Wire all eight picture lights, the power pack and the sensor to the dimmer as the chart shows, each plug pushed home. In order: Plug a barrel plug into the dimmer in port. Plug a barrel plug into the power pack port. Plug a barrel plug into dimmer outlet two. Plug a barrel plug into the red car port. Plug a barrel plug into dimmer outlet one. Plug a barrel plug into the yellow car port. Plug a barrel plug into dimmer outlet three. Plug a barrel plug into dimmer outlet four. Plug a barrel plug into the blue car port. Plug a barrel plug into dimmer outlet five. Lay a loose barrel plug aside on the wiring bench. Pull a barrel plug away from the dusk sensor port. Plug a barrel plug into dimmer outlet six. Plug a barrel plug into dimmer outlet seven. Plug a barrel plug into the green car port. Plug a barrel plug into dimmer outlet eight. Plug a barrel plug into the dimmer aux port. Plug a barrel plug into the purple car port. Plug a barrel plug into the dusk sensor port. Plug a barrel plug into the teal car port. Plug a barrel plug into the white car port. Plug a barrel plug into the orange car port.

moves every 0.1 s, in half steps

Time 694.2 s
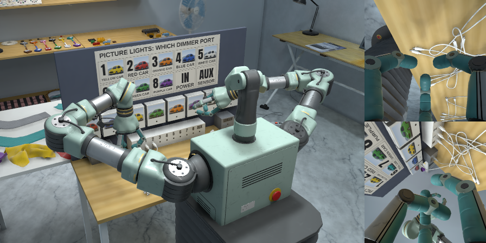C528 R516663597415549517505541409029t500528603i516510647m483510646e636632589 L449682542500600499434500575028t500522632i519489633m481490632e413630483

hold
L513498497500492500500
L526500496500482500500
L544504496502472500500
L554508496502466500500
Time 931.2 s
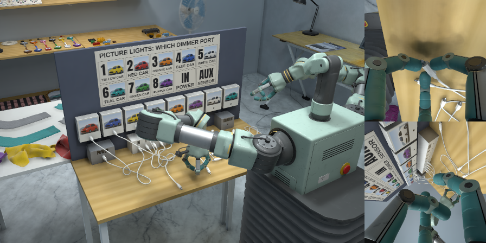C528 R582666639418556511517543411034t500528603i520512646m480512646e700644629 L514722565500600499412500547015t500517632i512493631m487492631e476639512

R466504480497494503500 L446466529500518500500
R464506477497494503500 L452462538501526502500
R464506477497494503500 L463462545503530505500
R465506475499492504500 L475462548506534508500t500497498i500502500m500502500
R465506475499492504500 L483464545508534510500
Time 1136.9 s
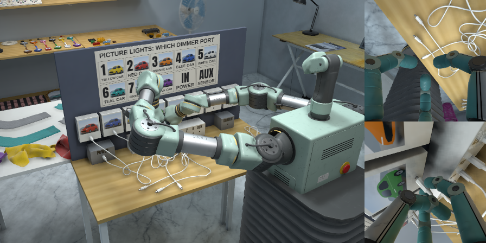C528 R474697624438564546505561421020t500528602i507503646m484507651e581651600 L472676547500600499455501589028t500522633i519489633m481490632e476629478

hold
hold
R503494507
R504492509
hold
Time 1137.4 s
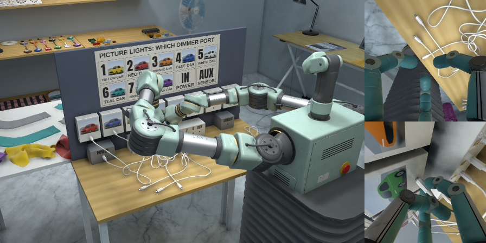C528 R474697625438564546505561421020t500528602i507503646m484508651e581651600 L472676547500600499455501589028t500522633i519489633m481490632e476629479

hold
hold
hold
hold
Rt500499499i505503500m496504500
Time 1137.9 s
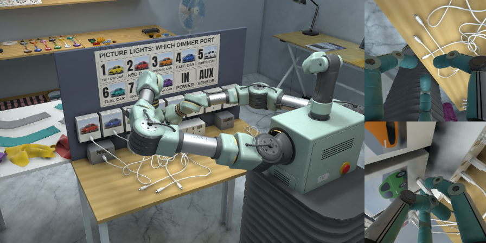C528 R474697625438564546505561421020t500528602i507504646m485508651e581651601 L472676547500600499455501589028t500522633i519489633m481490632e476629479

hold
Rt500499498m496504500
Rt500500498i505503499m496503499
Rt500500499i505503499m495502499
Ri506503500m497501499
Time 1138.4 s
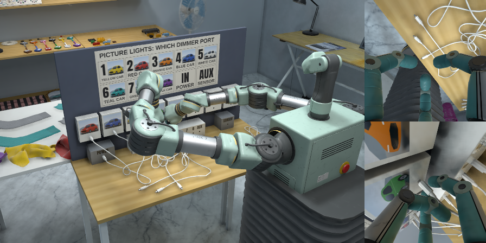C528 R474697626438564546505561421029t500528600i513507645m479513650e581651601 L472676547500600499455501589028t500522633i519489633m481490632e476629479

Rt500500501i505503501m500499498
Rt500501502i504502502m502498498
Rm503498498
Ri501501501m503498498
hold
hold
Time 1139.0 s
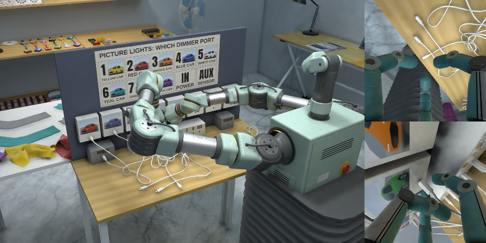C528 R474697626438564546505561421031t500529602i518510647m482511647e581651601 L472676547500600499455501589028t500522633i519489633m481490632e476629478

hold
R506496491497496497500
R508494485491494496500
R511492480487492493500
R511492480487492495500
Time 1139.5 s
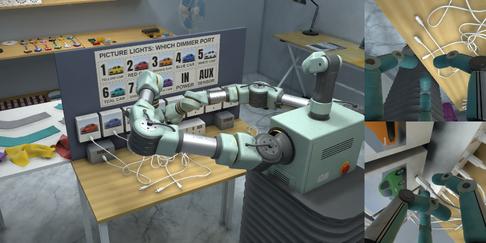C528 R474696623439568540509557418031t500529602i518511647m482511647e581650601 L472676547500600499455501589028t500522633i519489633m481490632e476629478

R510494484491494496500
R506496491
hold
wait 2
R504496499
hold
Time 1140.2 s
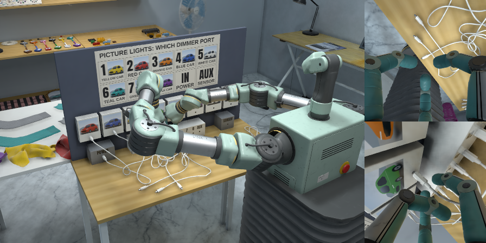C528 R475696622439570537512554417031t500529602i518511647m482511647e582650602 L472676547500600499455501589028t500522633i519489633m481490632e476629478

hold
R505496497
R505496495
hold
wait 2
Ri492495500m508495500
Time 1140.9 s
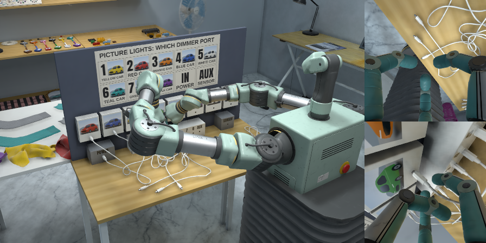C528 R475696622439570537512554417031t500529602i518510647m482510647e582649602 L472676547500600499455501589028t500522633i519489633m481490632e476629478

Ri491495501m509495501
Ri490494500m510494500
hold
Ri496497499
Ri493496497m505498498
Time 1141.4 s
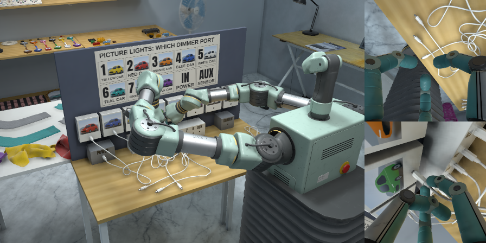C528 R475696622439570537512554417018t500529602i510505648m491505648e582649602 L472676547500600499455501589028t500522633i519489633m481490632e476629478

Ri491496496m507497497
Ri489495494m509496495
Rt500499499i487495493m511496495
Ri486495492m513496494
Ri485495491m514497493
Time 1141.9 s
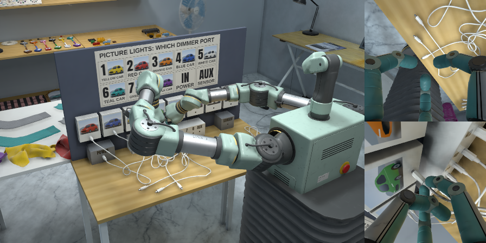C528 R475696621439570537512554417015t500528601i509504647m491503647e582649602 L472676547500600499455501589028t500522633i519489633m481490632e476629478

hold
hold
hold
R503498503
R503496505
R503496507
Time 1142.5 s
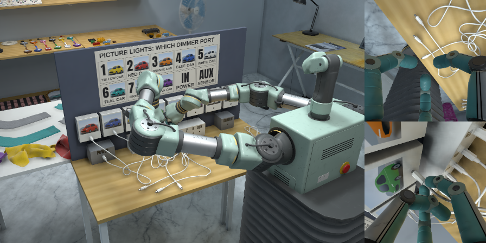C528 R475696622439570537512554417015t500527601i509503647m492503647e582649602 L472676547500600499455501589028t500522633i519489633m481490632e476629478

R500496508
R500496510
hold
R502496511i498500500m502500500
Ri497499499m504500498
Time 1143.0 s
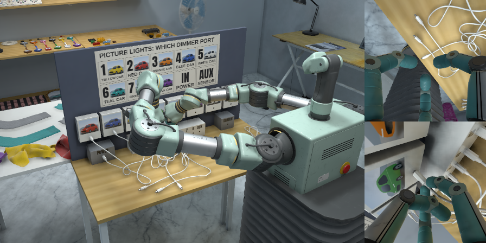C528 R474696622439570537512554417017t500528601i509506648m491505648e581650601 L472676547500600499455501589028t500522633i519489633m481490632e476629479

Rt500501501i496498499m505499498
Ri493495497m508497496
R505498505i492493496m510494495
Ri490491494m512492493
hold
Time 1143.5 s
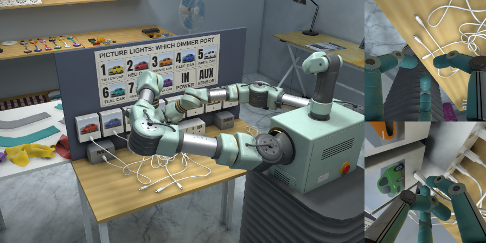C528 R474696622439570537512554417017t500529602i509505648m492504647e581650601 L472676547500600499455501589028t500522633i519489633m481490632e476629479

hold
hold
R504496509
hold
R504496511
R503496513
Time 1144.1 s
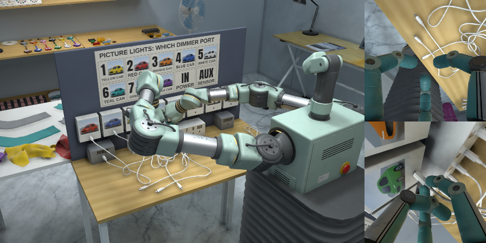C528 R474696622439570536512554417016t500529602i509504648m492504647e581650601 L472676547500600499455501589028t500522633i519489633m481490632e476629479

R501496515i497500499m502500500
R501496515i495500497m503501499
R503496515i492499496
Ri490495495m506496497
Rt500500499i488491493m508492495
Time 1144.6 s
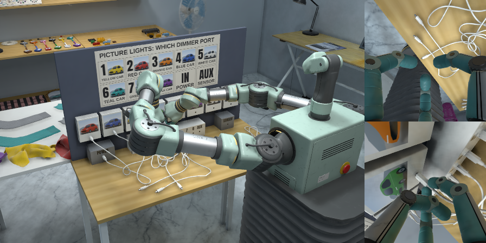C528 R474696623439570536512554417020t500529602i509509647m491508648e581650601 L472676547500600499455501589028t500522633i519489633m481490632e476629479

R502496509t500499499i487486492m510488493
hold
hold
hold
Ri499502500m506503499
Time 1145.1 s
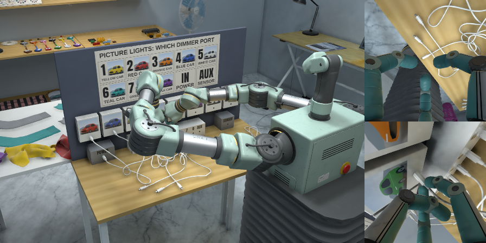C528 R474696623439570536512554417015t500528601i507503647m490502647e581650600 L472676547500600499455501589028t500522633i519489633m481490632e476629479

Rt500501501i499503500m509504498
Ri498503500m511505498
Ri495500498m513501496
Ri492495496m513496495
Rt500500499i489491493m513491492
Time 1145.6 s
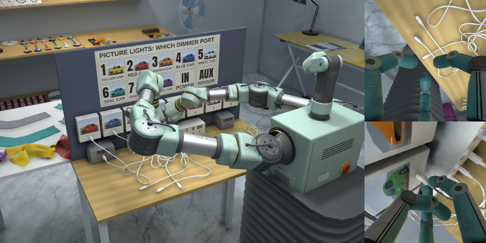C528 R474695624439570537512554417020t500529602i511508649m493508648e581650600 L472676547500600499455501589028t500522633i519489633m481490632e476629479

hold
R504498507
R504496509
hold
hold
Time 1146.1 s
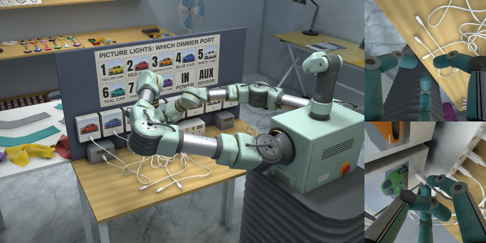C528 R474695624439570536512554417017t500529601i511505648m494505647e581650600 L472676547500600499455501589028t500522633i519489633m481490632e476629479

hold
R505498505
R508500502t500500501i494498498m499498499
R509500498i491498498m499497499
R509500496i488497497m499497498
Rt500499499i486497495m502496497
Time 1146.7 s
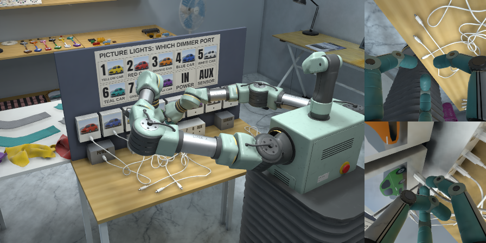C528 R474696623439570537512554417017t500529602i508504648m489504648e581650601 L472676547500600499455501589028t500522633i519489633m481490632e476629479

Ri486496494m506496496
R505496497i488497493m512497495
hold
hold
Rt500501501i510506500m492504500
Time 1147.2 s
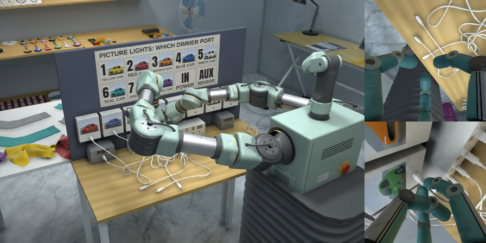C528 R474696623439570537512554417015t500528601i506503647m488502647e582650602 L472676547500600499455501589028t500522633i519489633m481490632e476629478

Ri509506500m491505499
hold
Rt500500501i510506500m493505500
Rt500500499i506504500m499503500
Ri504502500m501503500
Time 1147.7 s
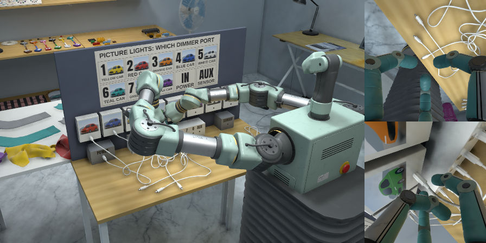C528 R474696623439570537512554417032t500528602i518511646m480509646e581650602 L472676547500600499455501589028t500522633i519489633m481490632e476629478

hold
Rm502501500
hold
Rt500500501
hold
Rt500500501
Rt500500501
R507494497
R511486496
R519474496
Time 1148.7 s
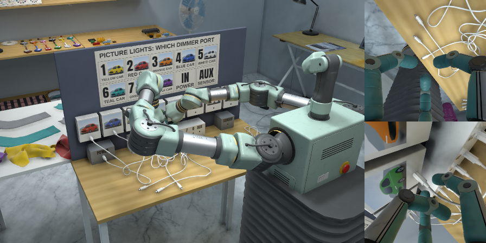C528 R475695623439570537512554417031t500529602i518511646m482510646e582649602 L472676547500600499455501589028t500522633i519489633m481490632e476629478

R532458495
R548446497
R575442505498498500500
R600442519498496500500
R620450532496494501500
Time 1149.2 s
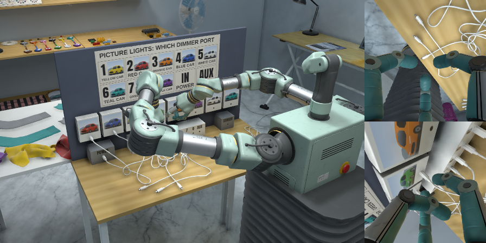C528 R489684625438570536513554417031t500529603i518511646m482510646e593640614 L472676547500600499455501589028t500522633i519489633m481490632e476629478

R624458539496494501500
R625470543494494501500
R625474545494492501500
R626478548494490501500
R626478550494490501500e630496549
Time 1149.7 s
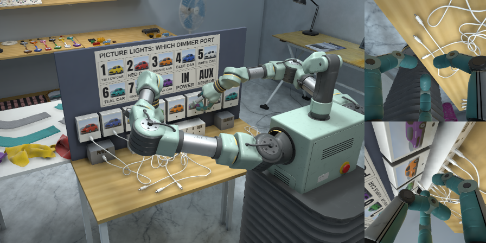C528 R517678635435570529517551416031t500529603i518511646m482510646e621635632 L472676547500600499455501589028t500522633i519489633m481490632e476629478

R626480550492490500500
R626480550492492500500
R624476549492490500500
R623474547494490501500
R623472545494490499500
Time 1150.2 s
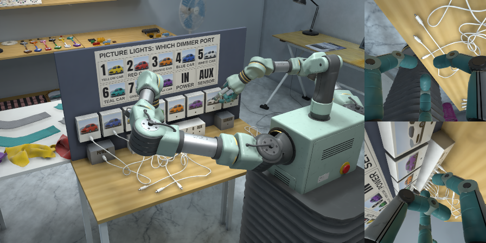C528 R545673646433571521523546414031t500529603i518511646m482510646e652635639 L472676547500600499455501589028t500522633i519489633m481490632e476630478

R625470543494490499500
R625466543492488500500e616500488
R626468541492488500500
R624468543492488500500
R622468542492488500500
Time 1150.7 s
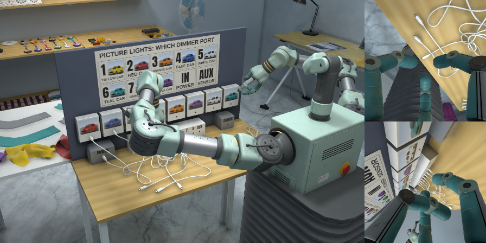C528 R572666656432572511530542414031t500529603i518511646m482510646e678636636 L472676547500600499455501589028t500522633i519489633m481490632e476630478

R606472539492488500500
R587478530494490501500
R551486518
R523492507
hold
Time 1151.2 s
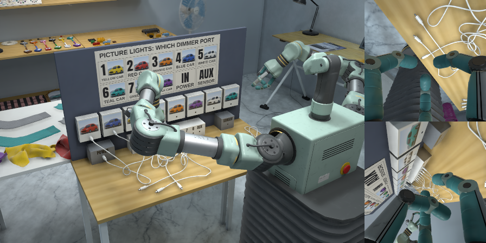C528 R587663661431572505535539415031t500529603i518511646m482510646e690638632 L472676547500600499455501589028t500522633i519489633m481490632e476630478

hold
hold
hold
hold
L522498509502496500500
L546500525502492500500
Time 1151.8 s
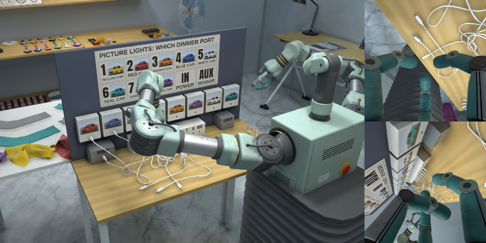C528 R586663661431573505535539415031t500529603i518511646m482510646e690638632 L473676548500600499455501589028t500522633i519489633m481490632e476630479

L574502542500486500500
L590506554500484500500
L599508560500482500500
L601512560500480500500
L601514558500478500500e504490587
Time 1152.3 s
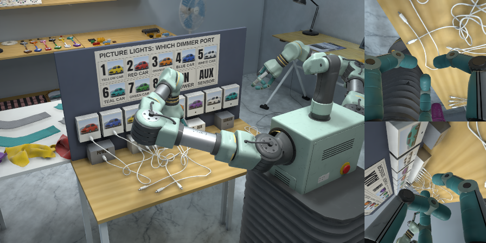C528 R586663661431573505535539415031t500529603i518511646m482510646e690638632 L491678560499600499444500583028t500522633i519489633m481490632e476628492

R503496497 L602516556502478500500
L602516556502478499500
L602520556500478498500
R500498498 L600522556500476498500
L598524556500476500500
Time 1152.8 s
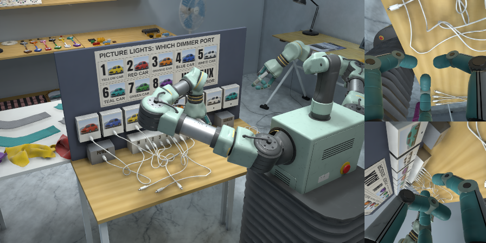C528 R587663661431573505535539415031t500529603i518511646m482510646e690638632 L514683573499600499430500572028t500522633i519489633m481490632e478628514

L598526556502476500500
L597526553502474500500
L597530551502474499500
L598536545500472498500
L600544539500472498500
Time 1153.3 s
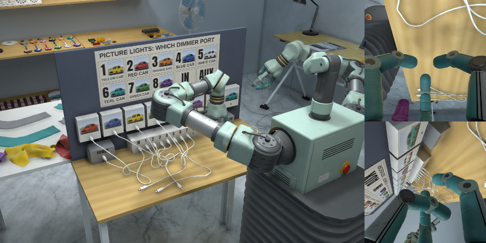C528 R587663661431573505535539415031t500529603i518511646m482510646e690638632 L536690586499600499417500556028t500522633i519489633m481490632e487632537

L599550533502472500500
L596554528502472500500
L595558524502472500500
L591560523500472498500
L591562525500474498500
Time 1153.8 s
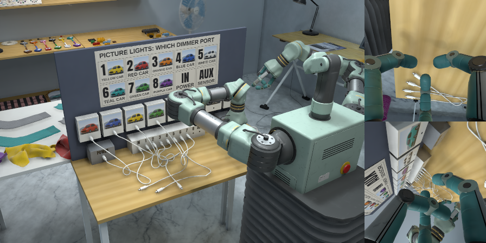C528 R587663662431572505535539415031t500529603i518511646m482510646e690637632 L558702593499600499407499537028t500522633i519489633m481490632e499643556

L588564529500476498500
L587566530502478500500
L585568534502480500500
L581568533502482500500
L569562530502486500500
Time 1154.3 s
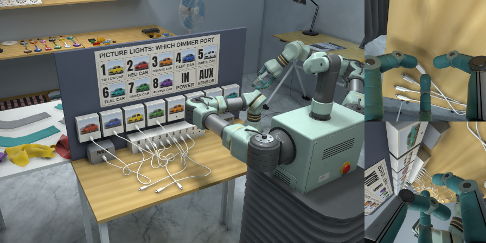C528 R587663662431572505535539415031t500529603i518511646m482510646e690637632 L578718601499600499402499520028t500522633i519489633m481490632e516655570

L554550525502490499500
L532530514
L513512505
L502500499500500500500
hold
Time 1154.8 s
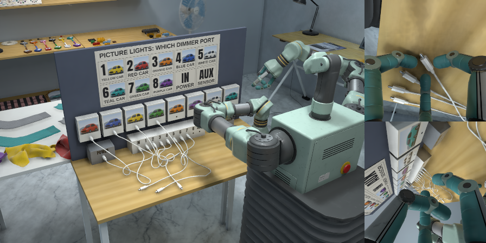C528 R587663661431572505535539415031t500529603i518511646m482510646e690637632 L585725605500600499401500516028t500522633i519489633m481490632e523661573

hold
hold
hold
hold
L497498497
hold
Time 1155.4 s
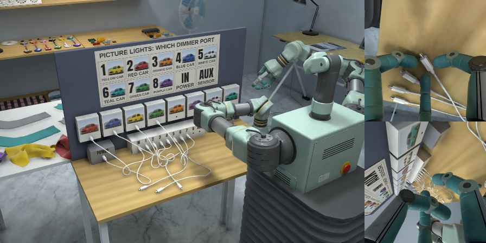C528 R587663662431572505535539415031t500529603i518511646m482510646e690637632 L585725605499600499401500516028t500522633i519489633m481490632e523661573

hold
L499498496
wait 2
L503504497
L505512495
L503516495
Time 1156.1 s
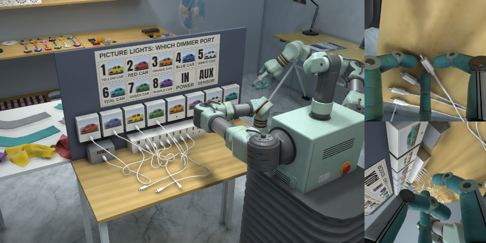C528 R587663661431572505535539415031t500529603i518511646m482510646e690637632 L585726605499600499401500516028t500522633i519489633m481490632e523662573

L501514496
L499508498
L499506498
hold
hold
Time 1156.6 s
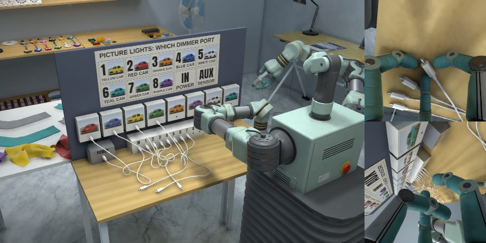C528 R587663661431572505535539415031t500529603i518511646m482510646e690637632 L585729604499600499401500516028t500522633i519489633m481490632e523663573

Lt500496500i496502500m503502500
Lt500495500m504502500
Li496502500
Lt500496500i496502500m504502500
Lt500497500i496502500m504502500
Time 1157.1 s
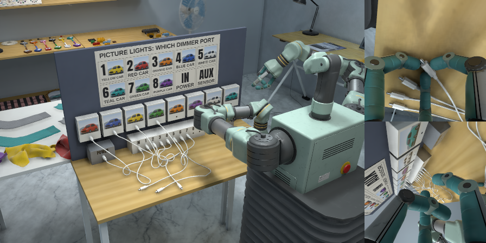C528 R587663662431572505535539415031t500529603i518511646m482510646e690637632 L585729604499600499401500516018t500517632i515492632m485491632e523663573

Lt500501500i496502500m501501500
Li498501500m499499500
Lt500499499i498501499m502501499
Lt500496498i497502498m504502498
L500498498i497502497
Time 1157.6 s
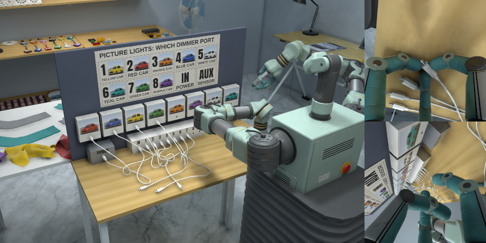C528 R587663662431572505535539415031t500529603i518511646m482510646e690637632 L585729604499600499401500516014t500516632i512493632m487492631e523664573

L500492498i497502498
L500482498m502502499
L499476498
L499474498t500498499i499502499m500501500
L499474498
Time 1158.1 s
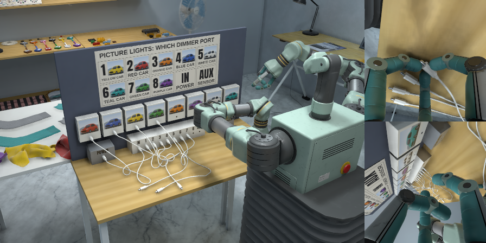C528 R587663661431572505535539415031t500529603i518511646m482510646e690637632 L585725604499600499401500516013t500516632i511493631m488493631e523661573

L500476498
L500484498
hold
L499496498
hold
hold
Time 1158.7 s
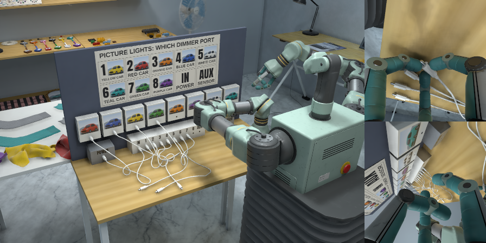C528 R587663662431572505535539415031t500529603i518511646m482510646e690637632 L585723605499600499401500516013t500516632i512493631m488492631e523660574

L490486500500506500500
L478474505501514502500
L467460511501524502500
L462452512501532502500
L460450515501534504500
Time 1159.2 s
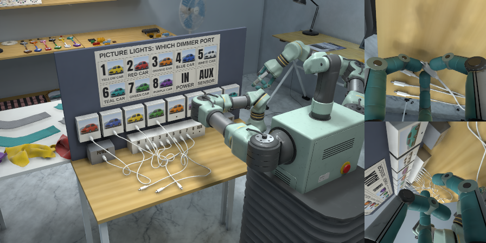C528 R587663662431572505535539415031t500529603i518511646m482510646e690637632 L580716607498600500405498531013t500516632i512493631m488492632e520654572

L458452515501536504500
L459456517503536505500
L461460518503536505500t500497499i500502500
L463464518503534505500
L465468519503534505500
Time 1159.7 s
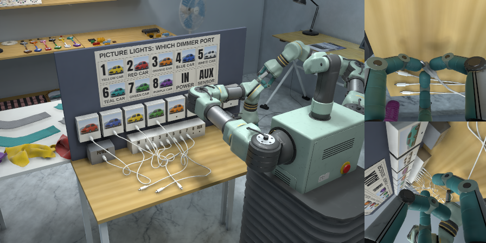C528 R587663661431572505535539415031t500529603i518511646m482510646e690637632 L571707611494600503417494556013t500516632i512493632m488492632e517643570

L465468519505534505500
L465468517507536506500
L467470517506536508500
L467472517507534506500
L469472518507534506500
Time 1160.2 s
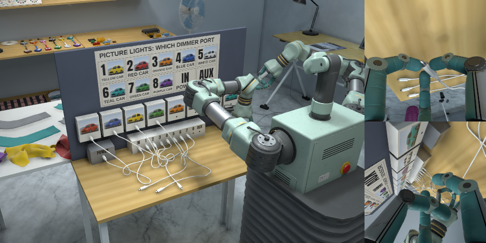C528 R587663661431572505535539415031t500529603i518511646m482510646e690637632 L563701616491599509436488576013t500516632i512493632m488492632e514636567

L469474518507534506500
L471476518507534506500
L471478518509534504500
L473480518509534504500
L476482517509534504500
